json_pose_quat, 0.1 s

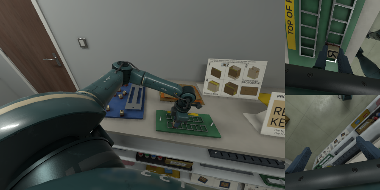R 306 -328 1148, 0 0 -100, 0 100 0, 110. L 463 155 910, 1 3 -100, -80 -60 -2, 24. Base. Head 44 38. Camera 91 61 1371, 57 55 -61, 70 -72 0
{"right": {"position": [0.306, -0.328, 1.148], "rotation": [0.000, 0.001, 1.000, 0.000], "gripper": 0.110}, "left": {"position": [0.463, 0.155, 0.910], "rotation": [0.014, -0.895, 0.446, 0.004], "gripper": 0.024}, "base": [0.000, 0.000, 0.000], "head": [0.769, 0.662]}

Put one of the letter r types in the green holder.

{"right": {"position": [0.306, -0.329, 1.148]}, "left": {"position": [0.462, 0.155, 0.908], "rotation": [0.002, -0.896, 0.445, -0.003], "gripper": 0.011}, "head": [0.766, 0.662]}
